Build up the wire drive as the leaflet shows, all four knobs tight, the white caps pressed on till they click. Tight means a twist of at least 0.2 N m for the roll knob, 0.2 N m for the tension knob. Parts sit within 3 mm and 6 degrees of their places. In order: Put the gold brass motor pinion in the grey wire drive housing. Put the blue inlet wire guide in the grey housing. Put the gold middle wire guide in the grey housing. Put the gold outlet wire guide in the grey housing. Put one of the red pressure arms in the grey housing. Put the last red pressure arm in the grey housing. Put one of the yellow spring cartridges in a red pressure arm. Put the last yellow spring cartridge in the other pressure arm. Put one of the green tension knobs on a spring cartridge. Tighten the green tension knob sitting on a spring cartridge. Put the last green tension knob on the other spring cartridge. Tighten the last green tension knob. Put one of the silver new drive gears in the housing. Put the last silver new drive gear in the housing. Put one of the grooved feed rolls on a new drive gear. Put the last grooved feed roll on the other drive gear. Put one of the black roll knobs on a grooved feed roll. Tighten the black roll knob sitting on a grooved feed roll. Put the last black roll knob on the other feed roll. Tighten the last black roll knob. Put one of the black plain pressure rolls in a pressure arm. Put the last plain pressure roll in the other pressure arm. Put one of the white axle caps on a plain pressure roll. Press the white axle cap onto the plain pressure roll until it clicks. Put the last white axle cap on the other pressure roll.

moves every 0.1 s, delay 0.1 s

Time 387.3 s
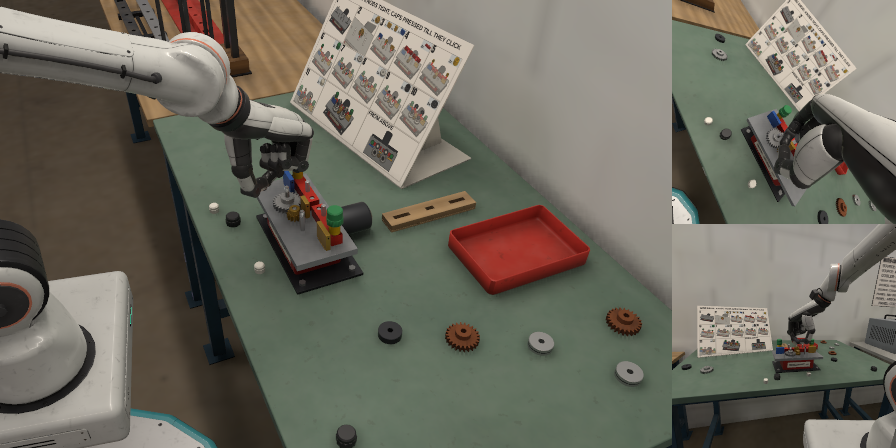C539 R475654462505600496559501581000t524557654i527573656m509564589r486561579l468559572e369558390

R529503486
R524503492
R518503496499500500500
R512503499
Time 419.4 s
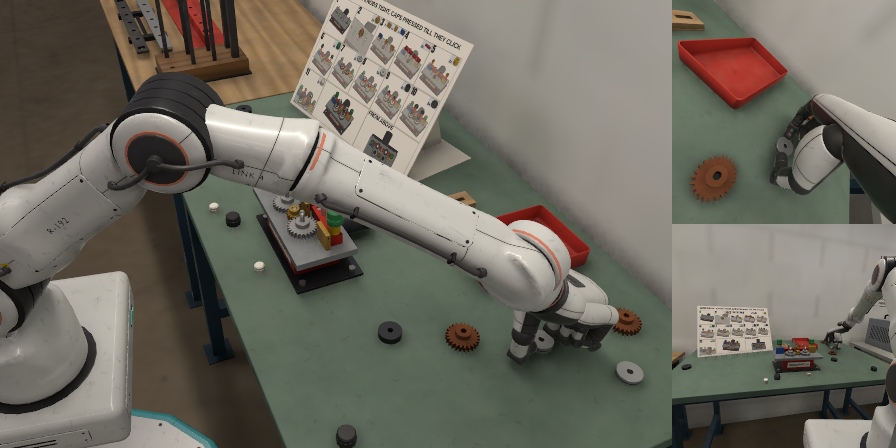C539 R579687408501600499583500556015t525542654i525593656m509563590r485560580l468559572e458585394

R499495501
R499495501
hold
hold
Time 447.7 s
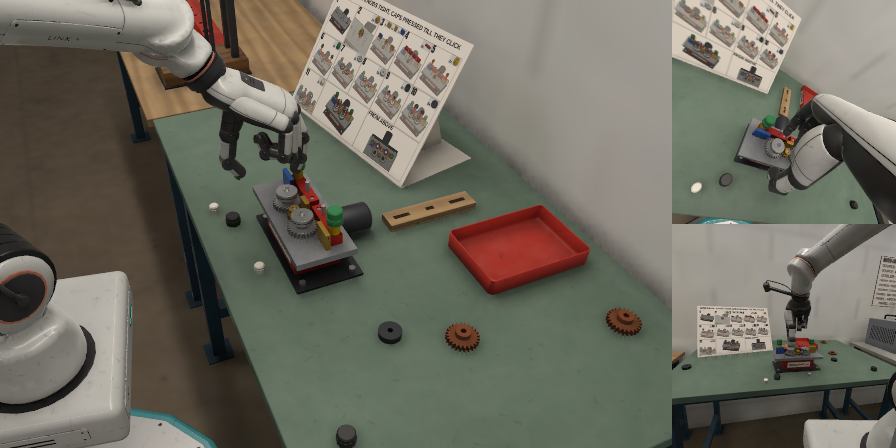C539 R473650474500600497599500515049t522518675i521615677m509562605r486557594l470555584e378556386

R492500505499517501500t501483501i500519501
R491501505500518500500t501486500i500512500
R491501504500518500500t499492500
R491501504499518501500
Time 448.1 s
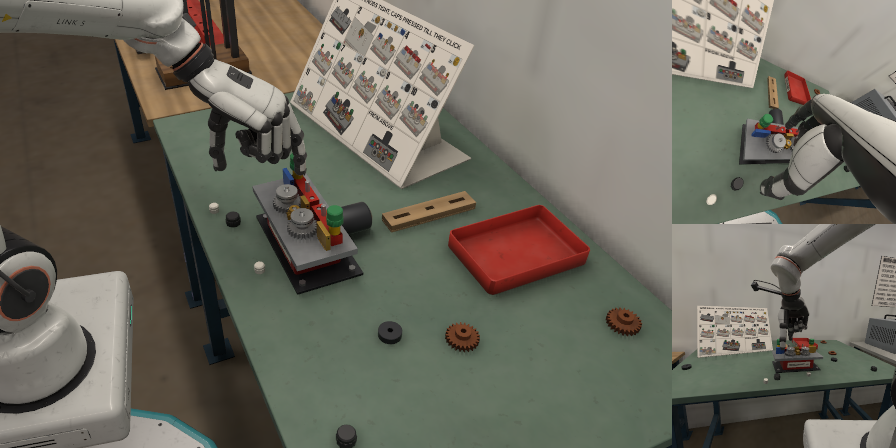C539 R470650476500600498599500488080t523498677i521636678m509562605r486557594l470555584e384555390

R492501504499518501500
R491501504500518501500
R491502503500518501500
R491503502499518501500
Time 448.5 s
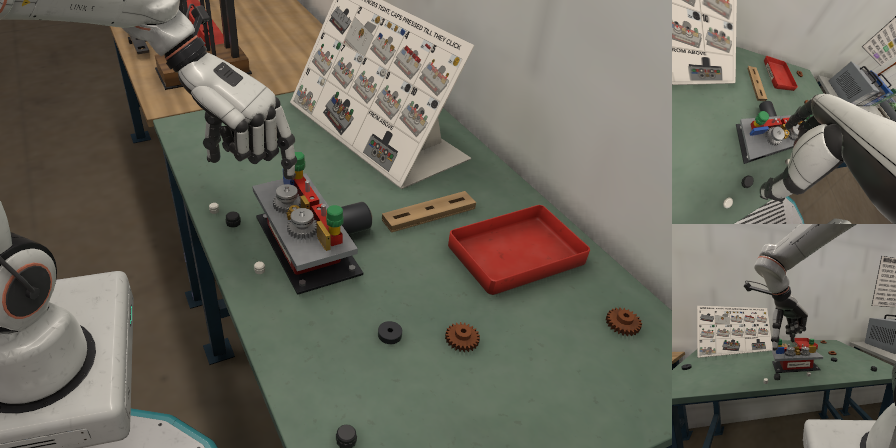C539 R466650478499600499592500461083t522495677i521637678m509562605r486557594l470555584e388554397

R491503502499518501500
R491504502500518501500
R492504502500518501500
R492504502500518501500
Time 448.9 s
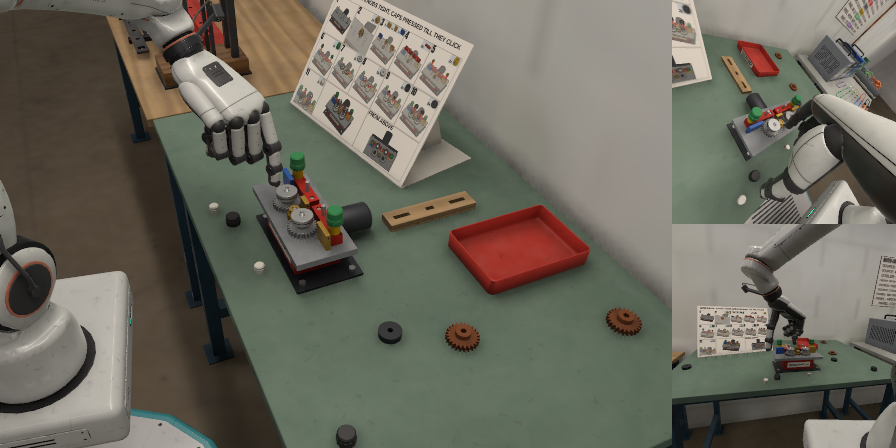C539 R462651478499600499577500437083t522495677i521637678m509562605r486557594l470555584e392554405

R492504503500518501500
R492504502499518501500
R493504502499518501500
R492504502500518501500
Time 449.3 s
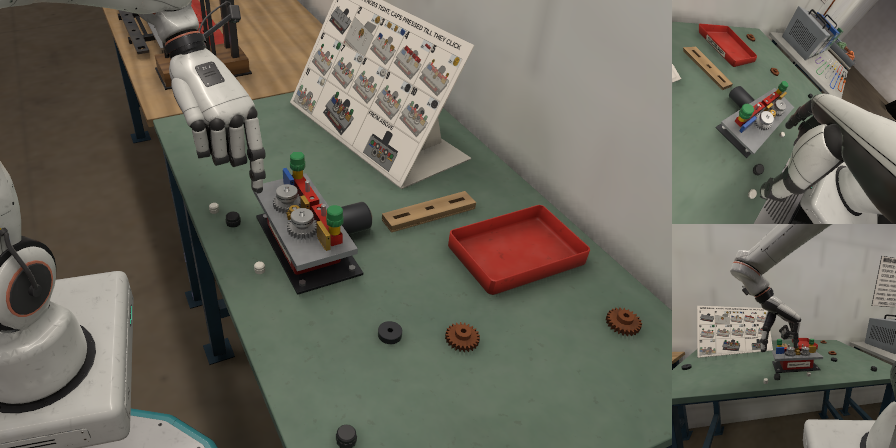C539 R459653480499600499557500418083t522495677i521637678m509562605r486557594l470555584e396555414

R492504502500517500500
R494503501500514500500
R495502501500511501500
R496501501500508501500
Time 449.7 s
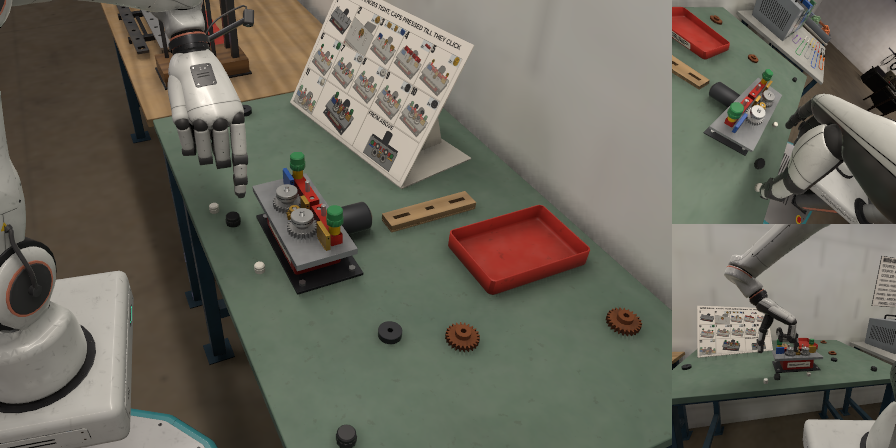C539 R455655481499600499535500406083t522495677i521637678m509562605r486557594l470555584e399557421

R497501500500504500500
hold
hold
hold
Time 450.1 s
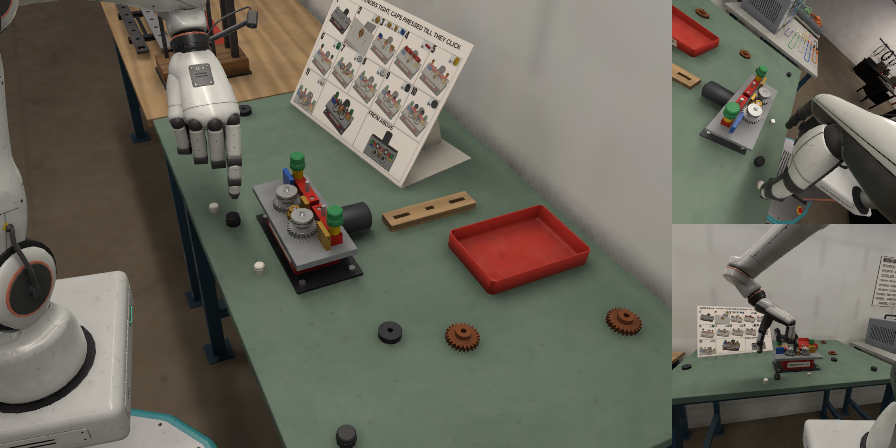C539 R454655481499600499530500405083t522495677i521637678m509562605r486557594l470555584e400557422

Ri501501500m499500501
Rt500498500i504504500m499501516
Rt500494500i508508500m498520549
Rt500491499i509510499m499552565
Rt500492499i508507499m501581550
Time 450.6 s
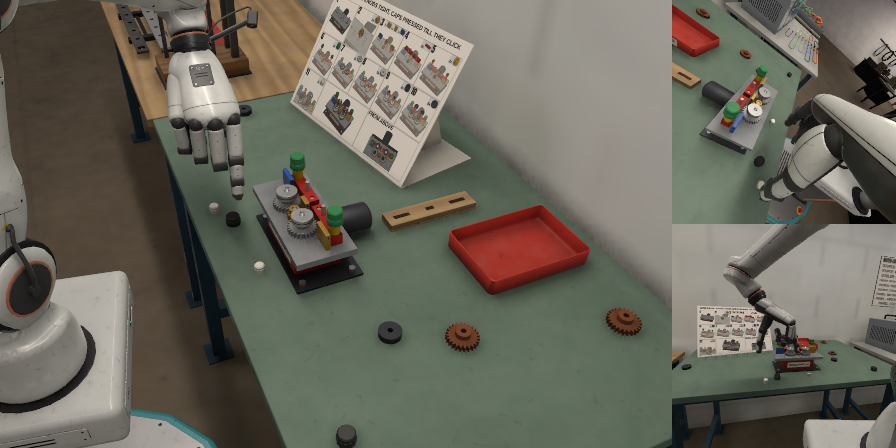C539 R454655481499600499530500405095t521491677i527644678m507570643r486557594l470555584e400557422

Rm502556522
Rm501532502
Rm501513499
hold
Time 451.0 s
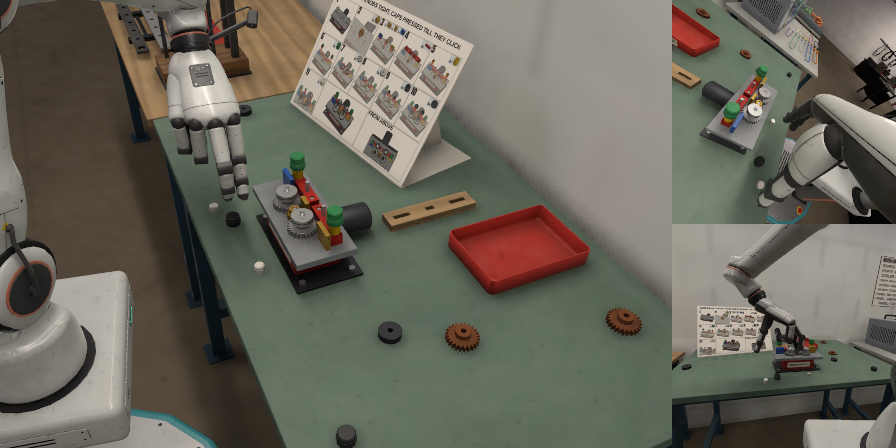C539 R454655481499600499530500405136t521485675i533647677m509642678r486557594l470555584e400557422

Rm500505500
hold
R500501499t500508501i500496500m500496500
R500506499500501500500t500514501i500491500m500490500
R500511499500502500500t500516501i501490500m500488500
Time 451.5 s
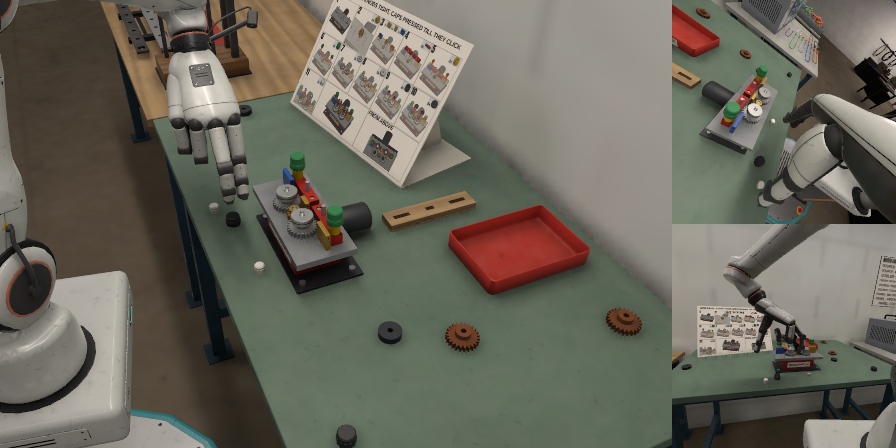C539 R454655481499600499530500405136t521487676i533645678m509648678r486557594l470555584e400557422

R501514499500502500500t500513500m500488500
R500514499500502501500t500513500i500492499m500488500
R499514499501502500500t500515500i500489500m500488500
R499514499501502500500t500515500i500488500m500488500
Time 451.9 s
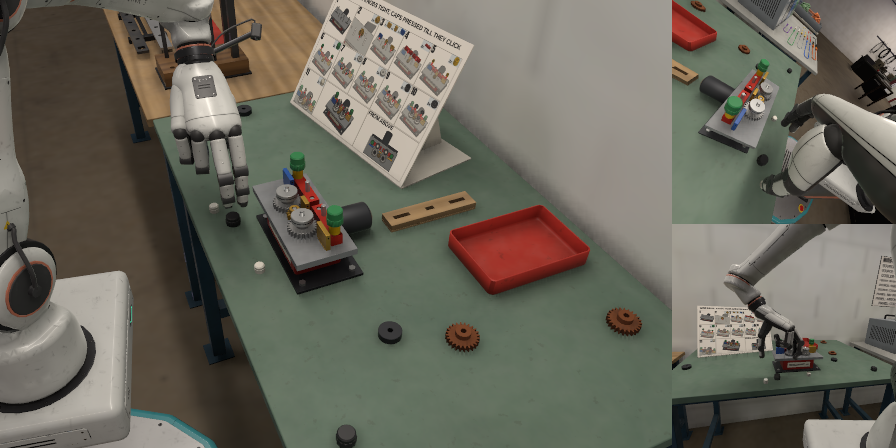C539 R455661481498600499527500404105t522506676i534633678m509632678r486557594l470555584e401558425

R500514499t500512500i500488500m500488500
R501514499500502500500t500510500i500488500m500488500
R500513498t500508500i500488500m500488500
R499513498500502500500t500508500i500488500m500488500
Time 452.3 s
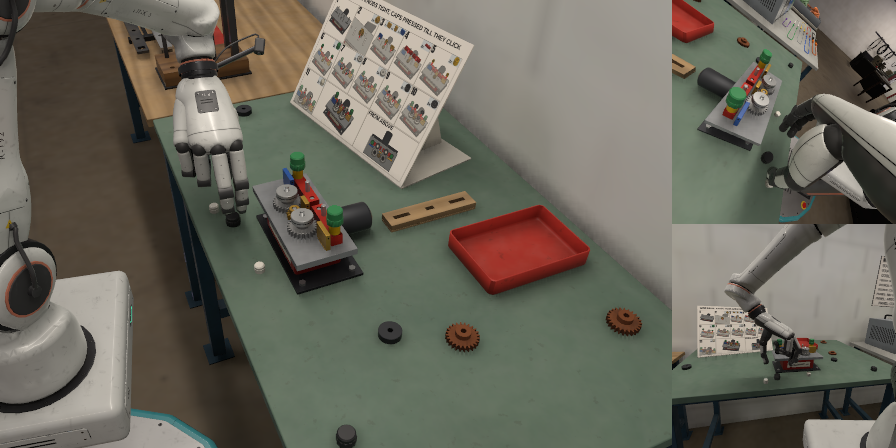C539 R455668481499600500524500403073t522523676i534617678m509616678r486557594l470555584e403559428

R500513498t500508500i500488500m500488500
R500511499500502500500t500508500i500488500m500488500
R500506499t500499500i500498500m500499500
Rt500504499i500497499m500498499r500500498l500500499
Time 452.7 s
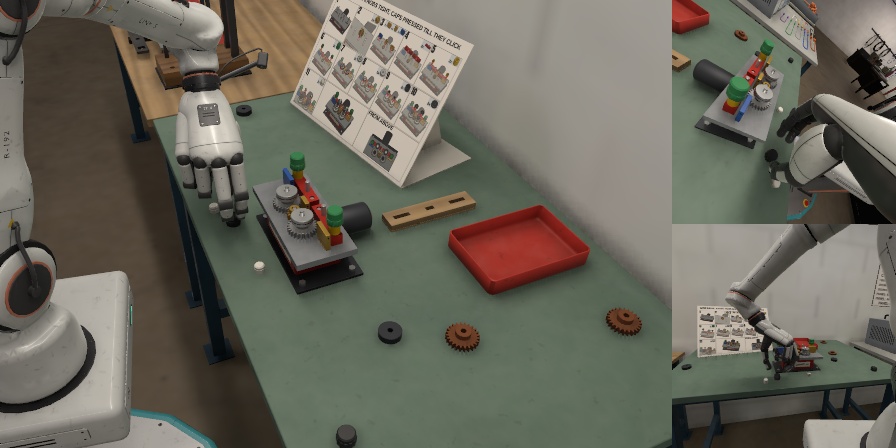C539 R455673481499600499522500402047t522533677i534601678m509600678r486557594l470555584e404560431

R500499499t500501500i500497500m500497500r500500499l500500501
Rt500503500r500499500l500500501
Rt500503500i500496500m500496500r500500501
Ri500499500m500499500l501500500
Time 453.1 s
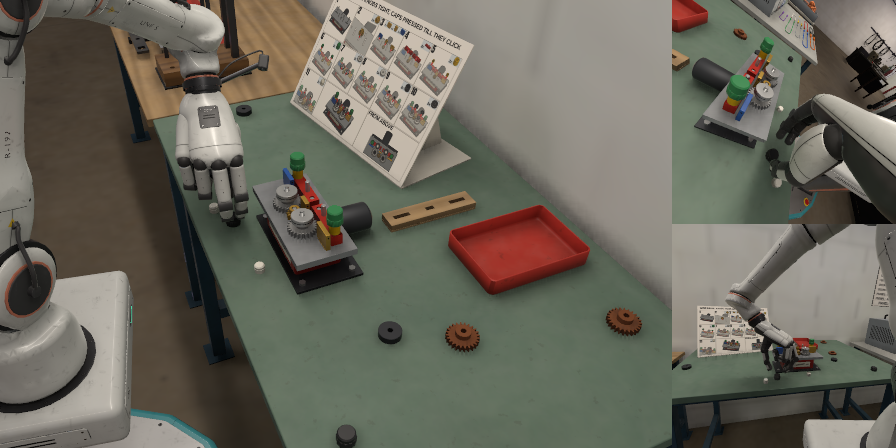C539 R455674481499600499521500402041t522535676i534597678m509597678r486557593l470555585e404561431

Rt500499500
R500503499t499500500i500499500m500499500
R500508500t500508499i499495499m500496499r500500497l500500497
R500512500t501515497i499492498m500493498r500500496l500500496
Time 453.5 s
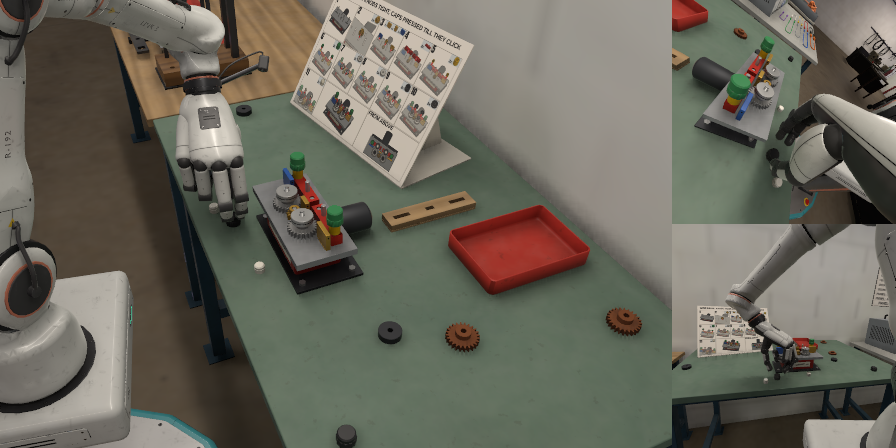C539 R455675481499600499521500402038t521536676i534595678m509595678r486557594l470555585e404561431

R499512500t501500500i500500501m501500500r500500501l500500501
R499510500t500494501i501504501m500504501l500500502
R500507500t499492502
R500504499
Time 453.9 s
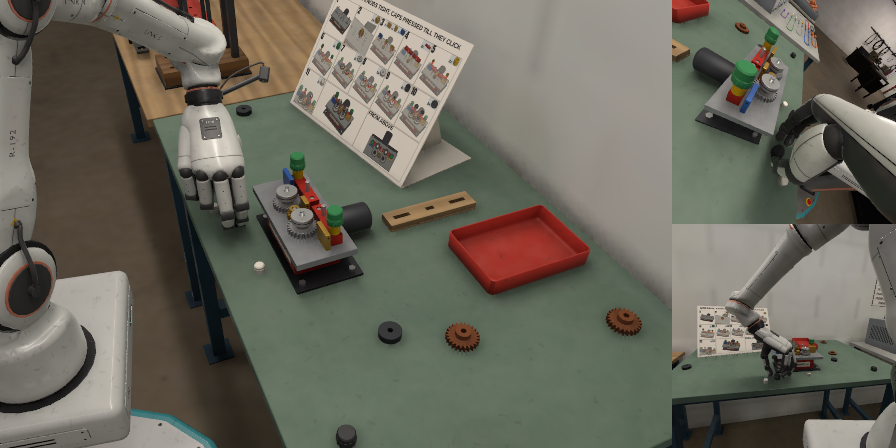C539 R455680482499600499521499402034t522539676i534594678m509594677r486557594l470555584e405562434

R500502499
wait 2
Rt500501500
R500500499t500505500i500495500m500496500
R500501498t500505500
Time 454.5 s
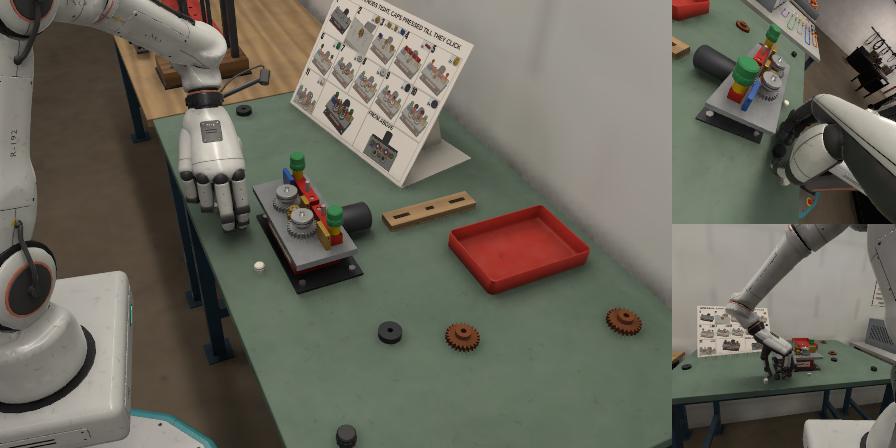C539 R455681482499600499521500402036t521538677i534595678m509595678r486557594l470555584e406562434

Rt500505500i500495500m500495500
Rt500504500i500495500m500496500
Rt500504500i500495500m500496500
Rt500504500i500495500m500495500
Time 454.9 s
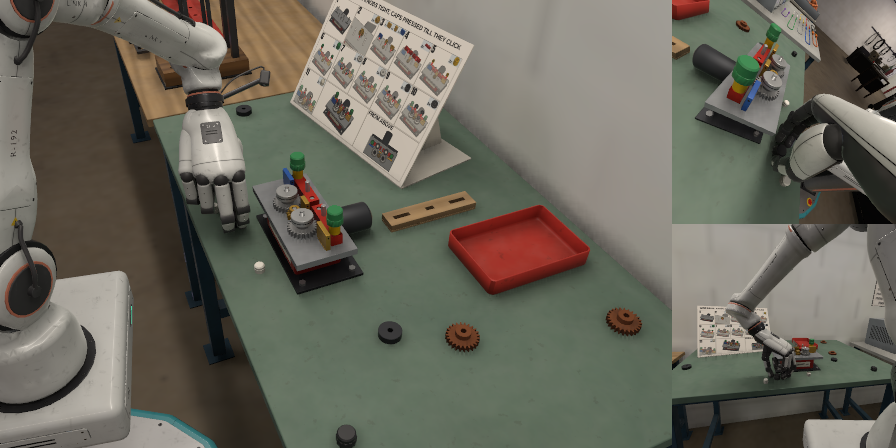C539 R455682481499600499521500402024t522544677i534589678m509590678r486557594l470555584e406562434

Rt500504500i500495500m500495500
Rt500499500i500497500m501500500
Rt500507498i499497499m500498499r500500499l500500499
Rt501515495i498495497m500495497r500500496l501500496
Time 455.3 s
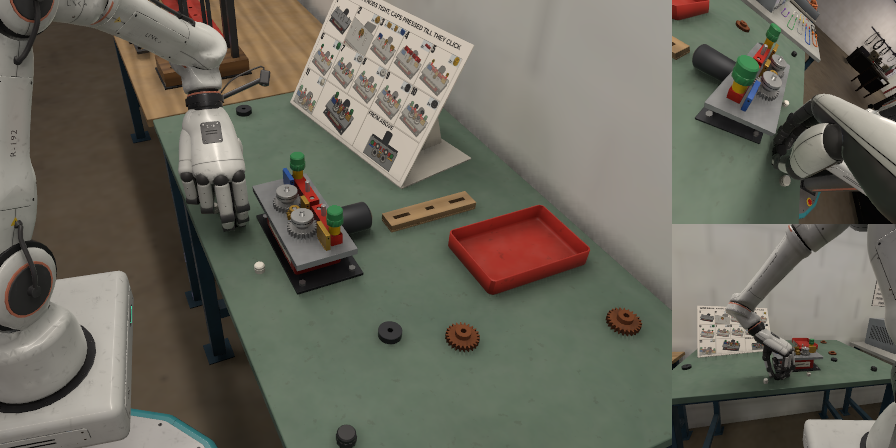C539 R455682481499600499521500402018t522545677i534584679m509586678r486557594l470555584e406562434

Rt501518494i498493497m499493496l501501496
Rt501513496i499494498m500494497r500500496l501501496
Ri499493498m500493498r500500496l501501496
Rt501512497r500500496
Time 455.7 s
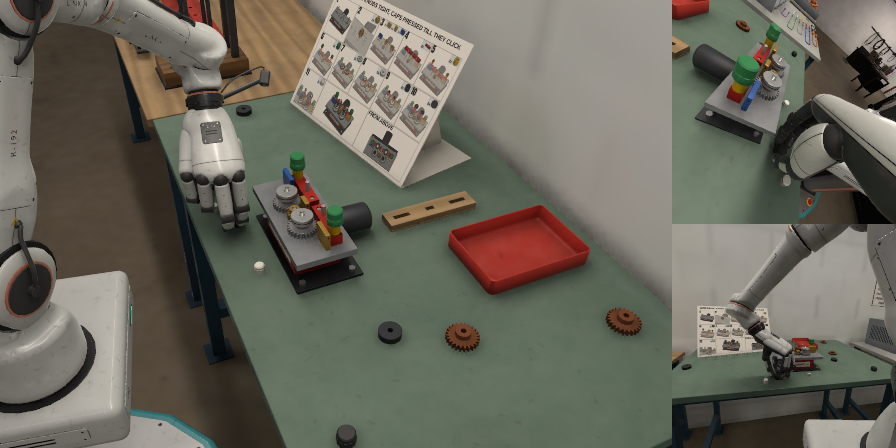C539 R455682481499600499521500402016t522548676i534585678m509587677r486557590l470556580e406562434

Rt501513497r500501496l500501497
Rt501514496m499493497r500501496l500501497
R499498499r499501496l500501497
R499495499i499493498r499501496l500501497
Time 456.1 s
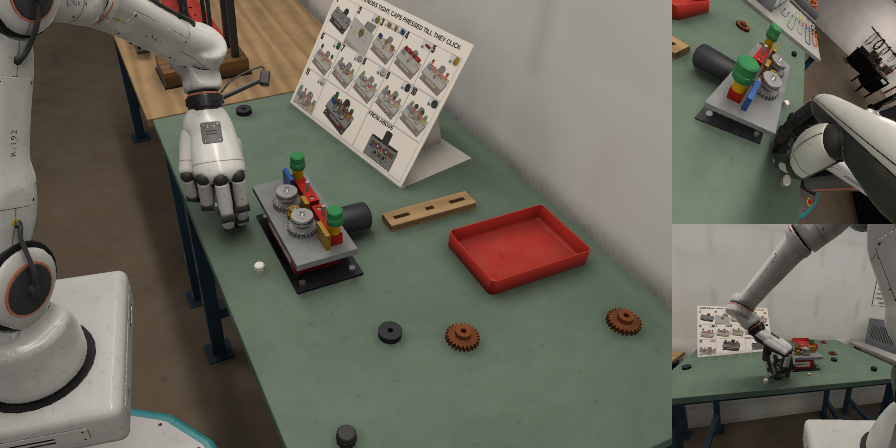C539 R455682481499600499521500402016t522548676i534584678m509586678r486558584l470558576e406562434

R500492499t502515496m500493497
R500490500t502515495r500502498l500501498
R500493499t501516495i498492498m500492497l500501499
Rt501516495r500502499
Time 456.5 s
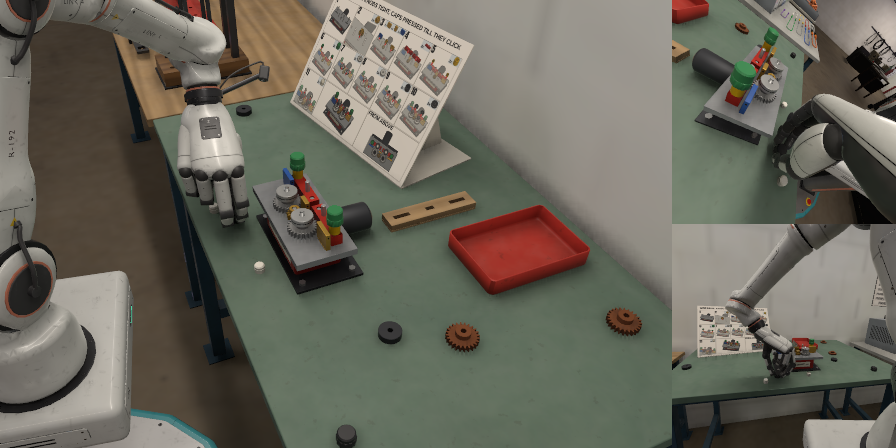C539 R454679481499600500521500402016t522548676i534584678m509586678r486559581l469559573e405561433

Rr499502499
hold
R499498500500499500500t501517495i499491497
R499492499500497500500m500491496
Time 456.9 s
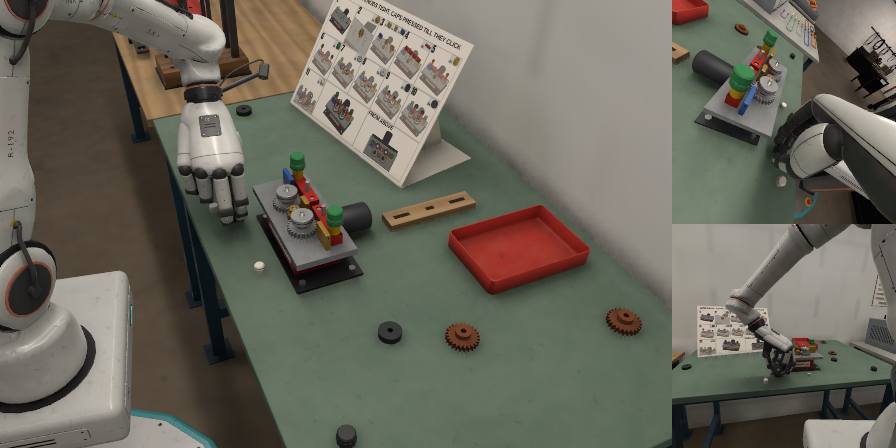C539 R454678481499600499521500402015t522548676i534584678m509586678r485561580l469560572e405561433

R500485499501494500500t501518494
R499476498501489500500
R499468498500485500500
R499468499499484500500
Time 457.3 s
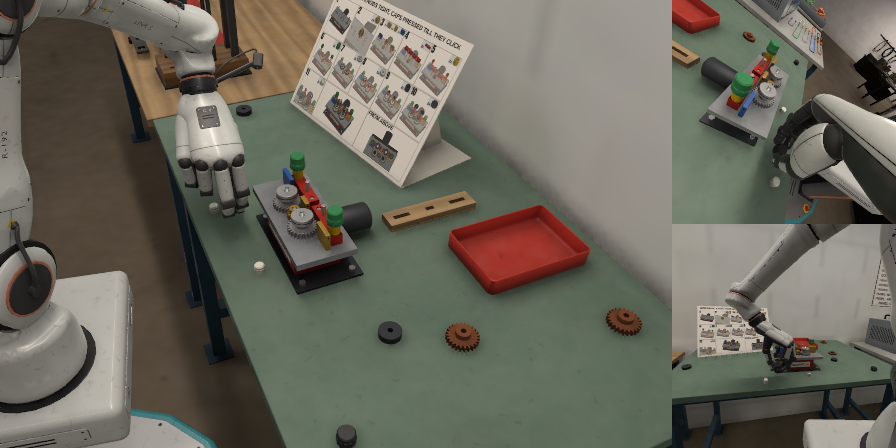C539 R454672481499600500531501405015t522548676i534584678m509586678r485561580l469560572e402559428

R499473499499483500500
R500479499500482499500
R502483499500481499500
R502486499500481500500
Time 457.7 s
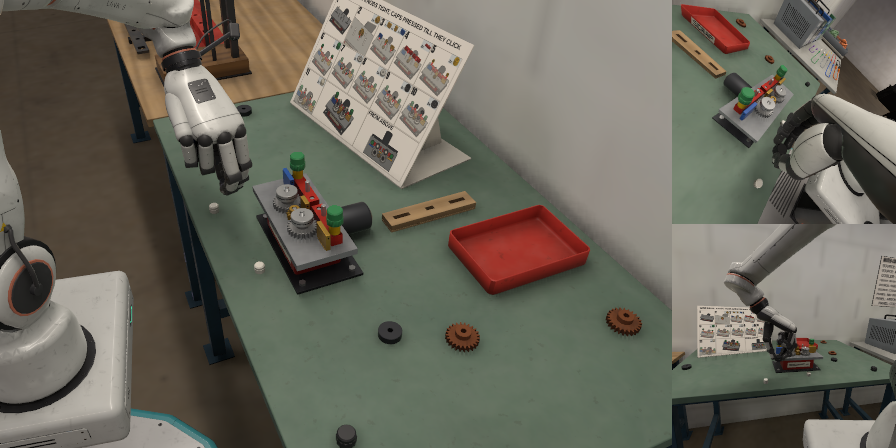C539 R454660481499600499555500416015t522548676i534584678m509586678r485561580l469560572e397556418

R502487499500482500500
R503486498500482499500
R504487497500482499500
R506490496500482499500
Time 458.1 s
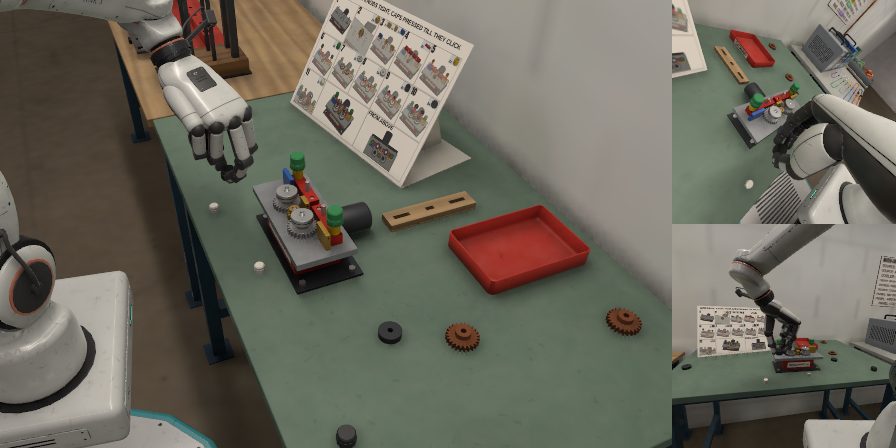C539 R456654481499600499577500436015t522548676i534584678m509586678r485561580l469560572e393555408

R508493495500482500500
R509496494500482500500
R510497493501482499500
R510498493501482499500
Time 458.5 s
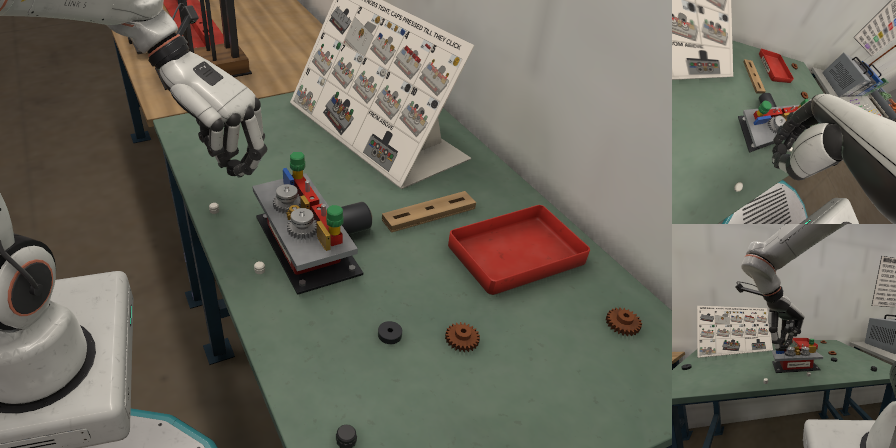C539 R459651480499600498591500460015t522548676i534584678m509586678r485561580l469560572e389554398

R511498494500482499500
R511497494500482499500
R511497493501482499500
R511497492501482499500
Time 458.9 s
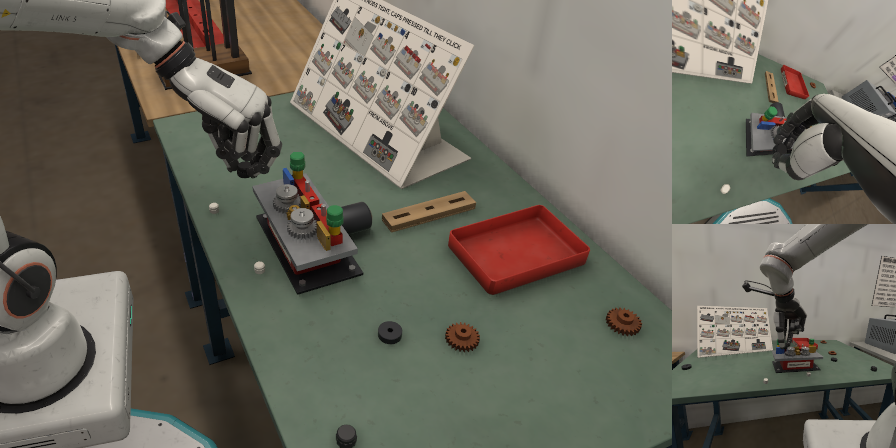C539 R464651478500600497599499487015t522548676i534584678m509586678r485561580l469560572e385555390

R511497493501482499500
R511497493501482500500
R511497493501482500500
R511498493501482499500
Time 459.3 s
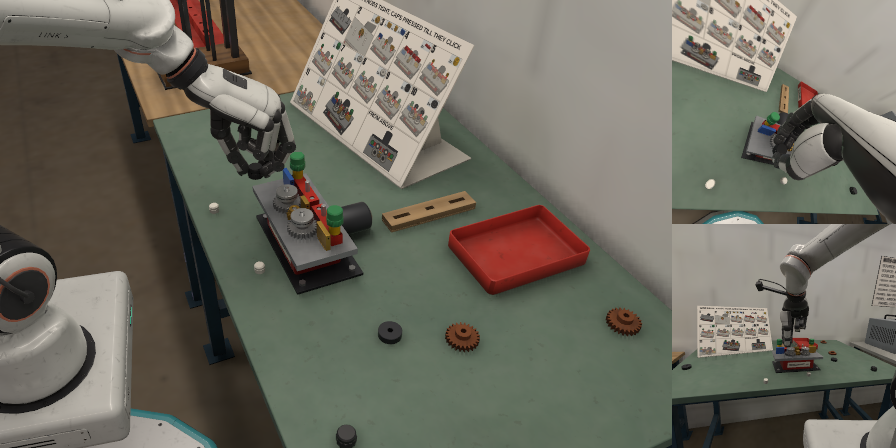C539 R468650475501600498599500515015t522548676i534584678m509586678r485561580l469560572e378557384

R511499494501482499500
R512499495501482500500
R513500497501482500500t502517495i498491497
R513501498501483499500
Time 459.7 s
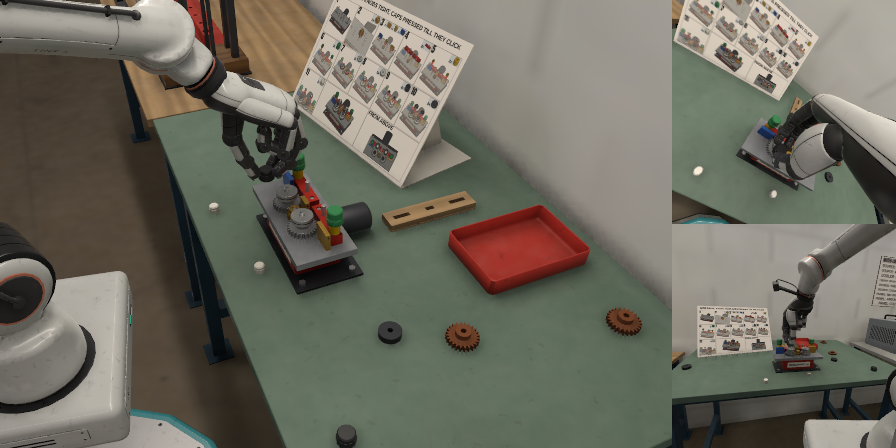C539 R473650473501600498590500543015t522548676i534584678m509586678r485561580l469560572e373557384

R513502499501484499500
R512503499501485500500
R511505499501485500500
R508506498502488500500
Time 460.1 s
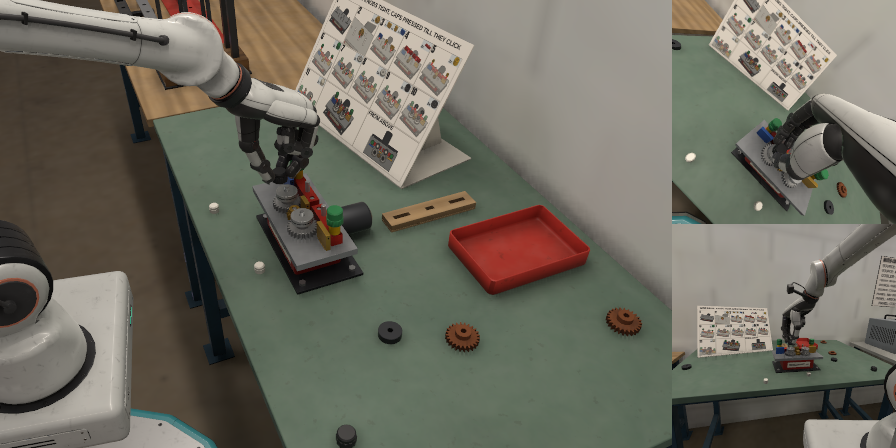C539 R478651473502600499577499564015t522548676i534584678m509586677r485561580l469560572e375556390

R505505498502493500500
R502503499501497500500
hold
hold
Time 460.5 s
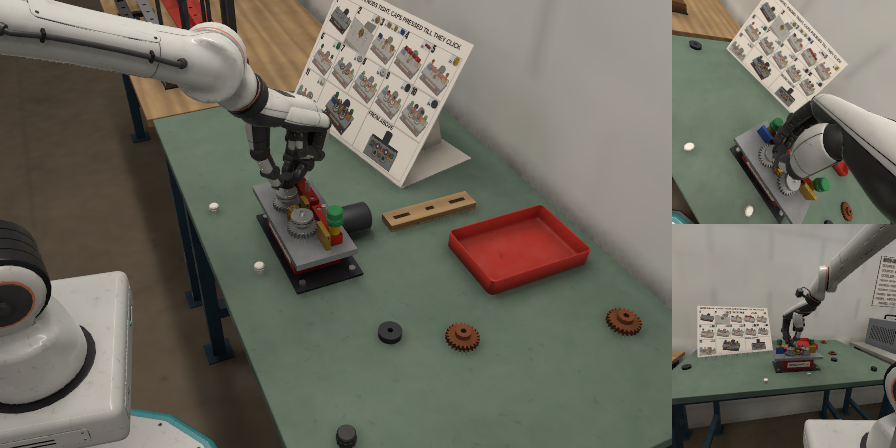C539 R481653473502600500567498574015t522548676i534584678m509586677r485561580l469560572e377556393

hold
R499500500499500502500
R499501501497500503500
R500502501
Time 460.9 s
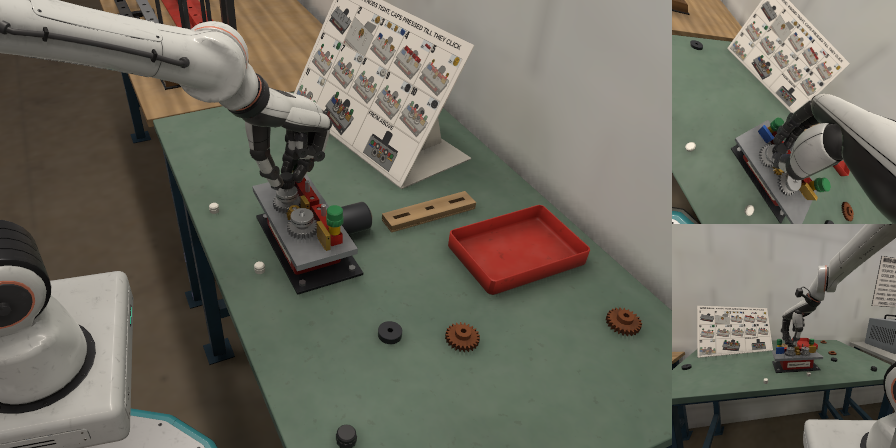C539 R480653473501600499568500574015t522548676i534584678m509586677r485561580l469560572e378555393

R500502501499500501500
R499500500
hold
hold
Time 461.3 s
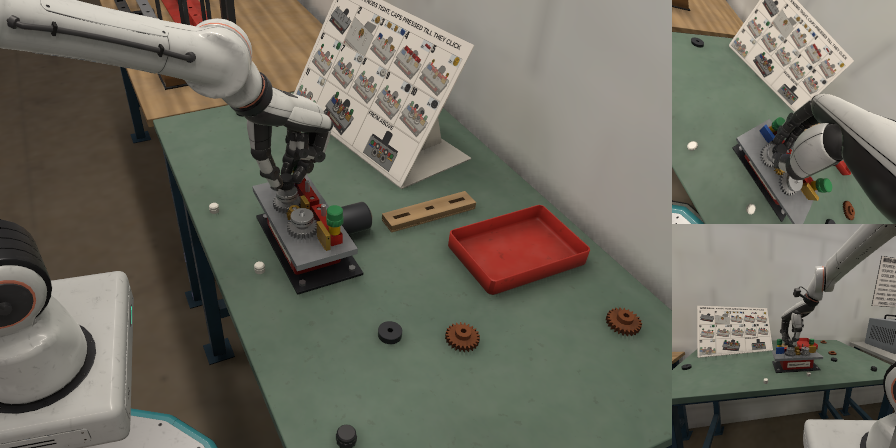C539 R480654473499600497568503574015t522548676i534584678m509586677r485561580l469560572e380555394

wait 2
R500500498
hold
R500501499
hold
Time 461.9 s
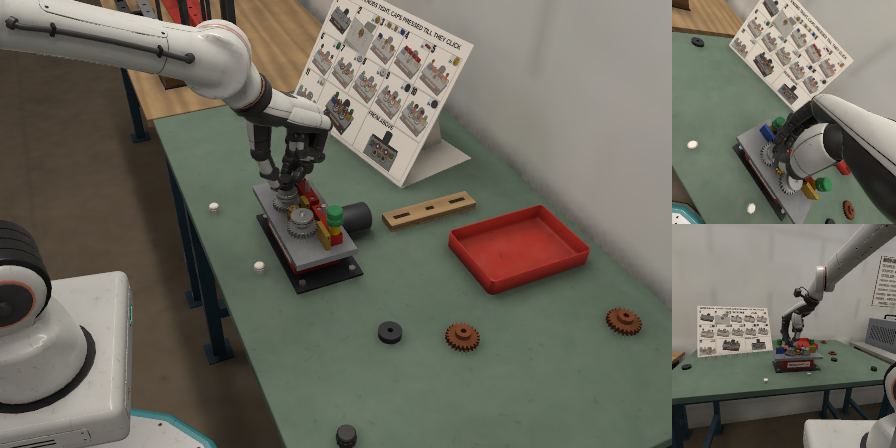C539 R480654473499600497568502574015t522548676i534584678m509586677r485561580l469560572e379555394

hold
hold
R499501499
hold
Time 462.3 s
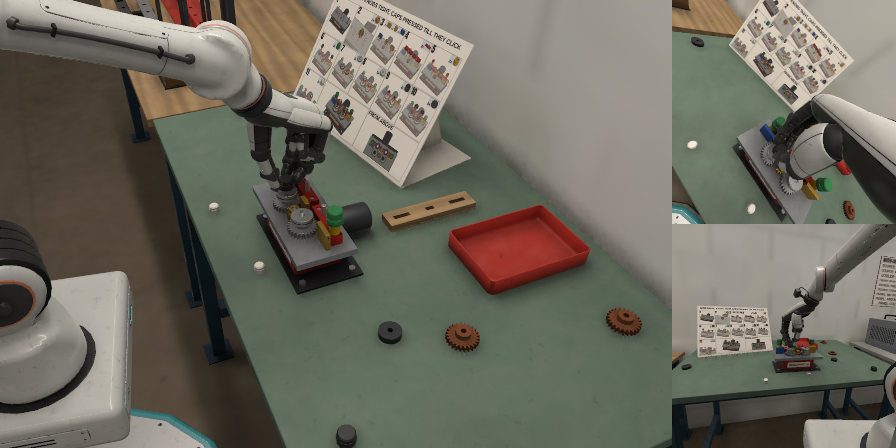C539 R480654473499600497568502574015t522548676i534584678m509586677r485561580l469560572e380555394

hold
R500502499
hold
R499502499
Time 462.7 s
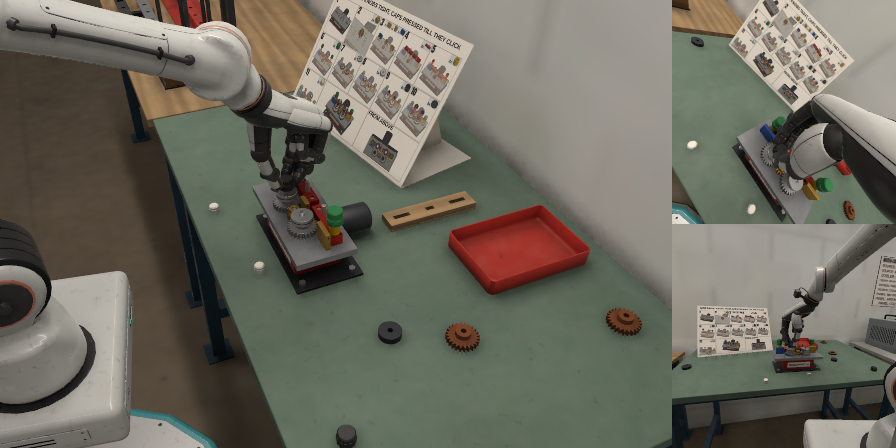C539 R480655473499600498568502574015t522548676i534584678m509586677r485561580l469560572e380555394

hold
hold
R499501499
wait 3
Rt502515495i498492497m499492497
R499501499500505500500t502514496
R500501499500511500500m499493497
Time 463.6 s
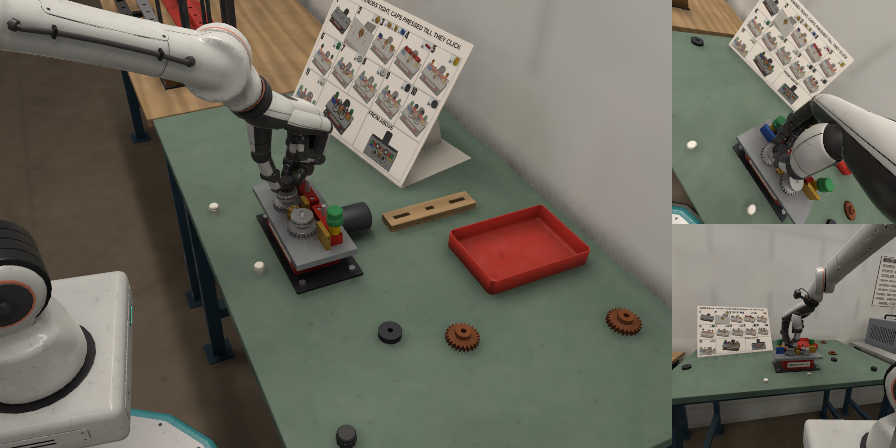C539 R480655473499600498568502573015t522548676i534584678m509586677r485561580l469560572e380555394

R500501499500515499500t502513496i498493497
R500502499501517498500
R501501499501514498500
R501501499500510499500
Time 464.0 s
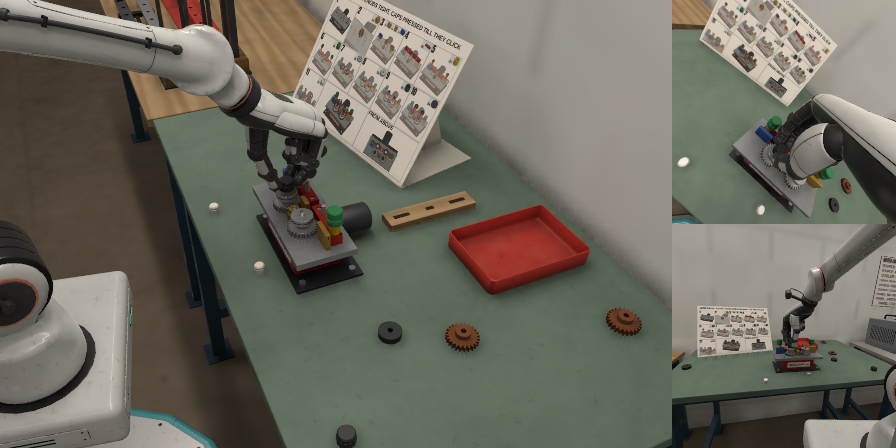C539 R480655473500600499583500556015t522548676i533584677m508586677r485561580l469560572e378556392

R501501499499509500500
R501501499499510500500i499493498m500495498
R501501499500511500500t501513496
R501501499500513500500
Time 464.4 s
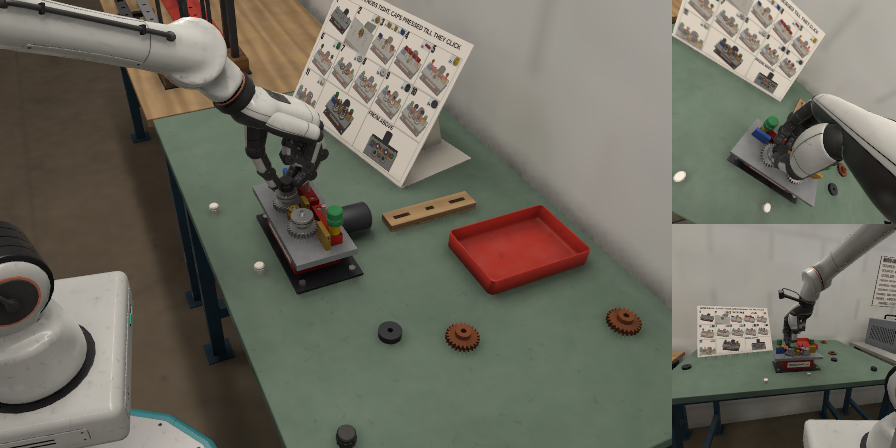C539 R481655473500600499590500543015t522548676i534584677m508585677r485561580l469560572e378556391

R501501499499515500500
R501501499499516499500
R501501499500519499500
R501501499500521500500
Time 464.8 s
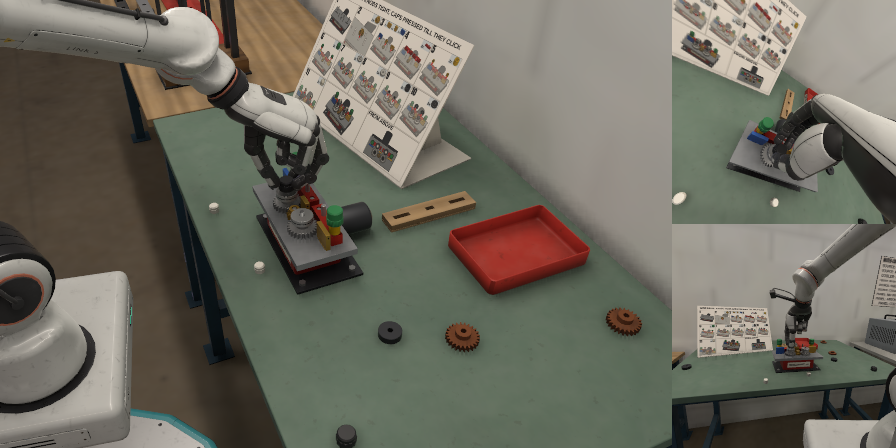C539 R481655473500600499598500521015t522548676i534584677m508585677r485561580l469560572e380555391

R501501499499524500500
R501501499499527500500
R501501499499528500500
R501501499499528500500
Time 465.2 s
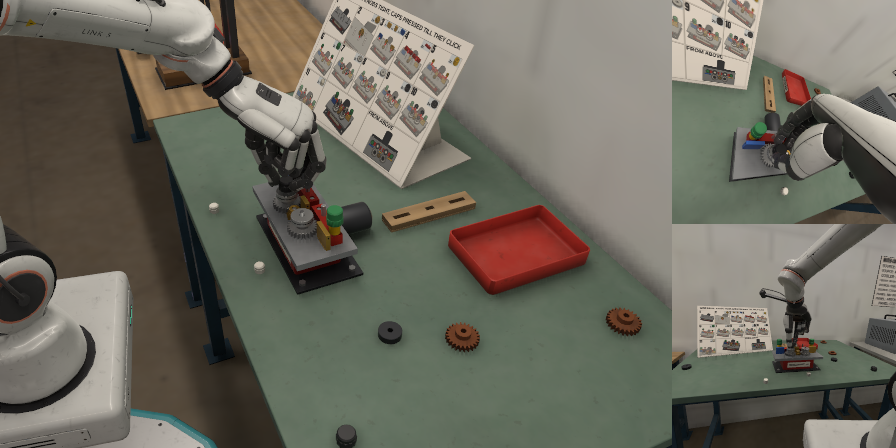C539 R481655473500600500599500484015t522548676i534584677m508585677r485561580l469560572e386555395

R501501498499528500500t500513496
R501501498499528501500
R501501498499528501500
R500501498499528501500
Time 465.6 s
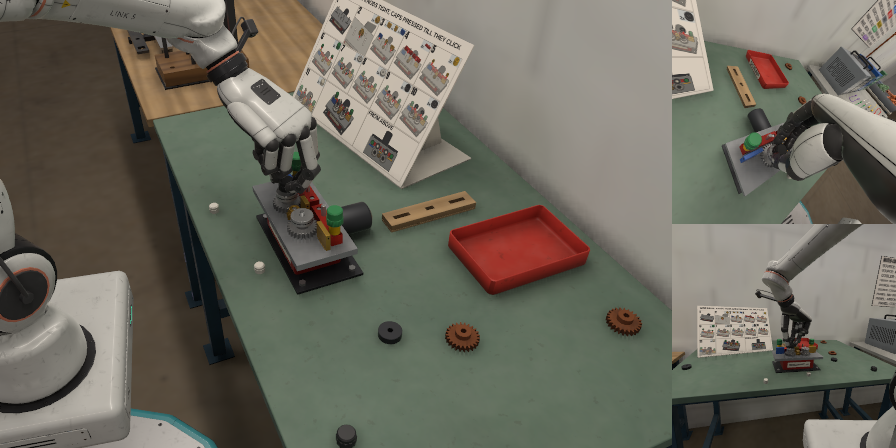C539 R481655473499600500583500444015t522548676i534583677m508585677r485561580l469560572e394554405

R500501498499528500500
R500501498499528501500
R500501498499528501500
R500501498499528501500
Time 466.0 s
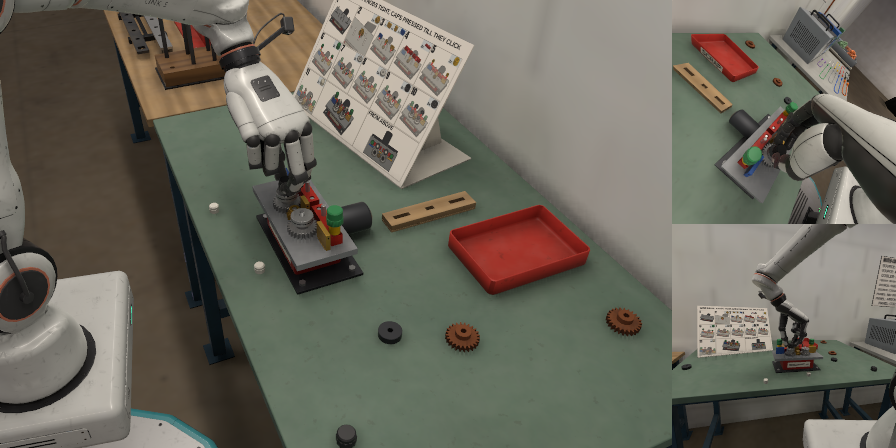C539 R481655472499600500553501415015t522548676i534583677m508585677r485561580l469560572e401556416

R499501498499528501500
R499501497500528501500
R499501498500528501500
R499501498499528501500
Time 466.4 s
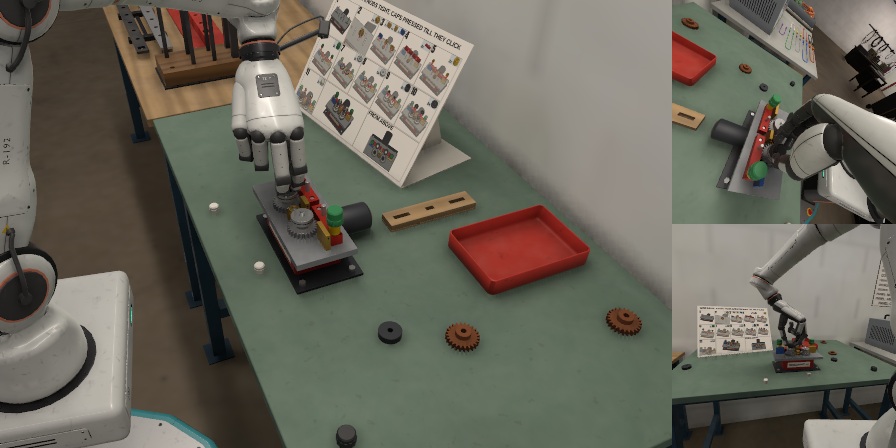C539 R481655472499600501513501401015t522547676i534583677m508585677r485561580l469560572e409560426

R499501498499528501500
R499501498500528500500
R499501498500528500500
R498501498500528501500
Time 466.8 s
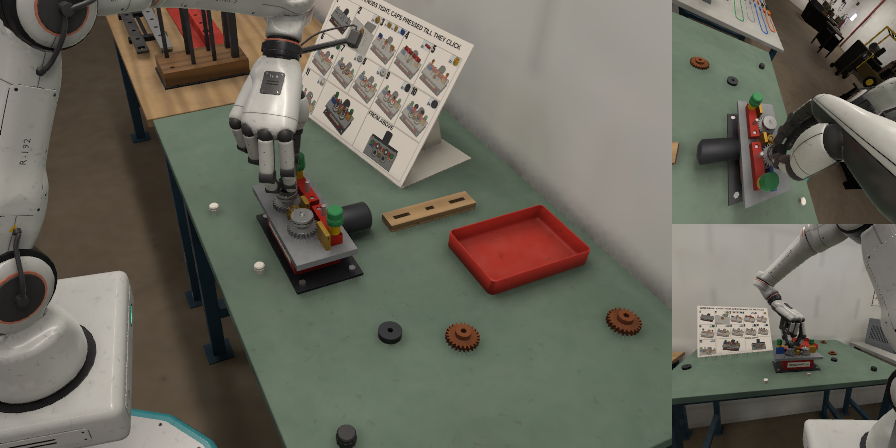C539 R481655472500600500471500404015t522547676i534583677m508585677r485561580l469560572e417564431

R499501498501528501500
R499501498501528501500
R498501498500529501500
R498501499500529501500
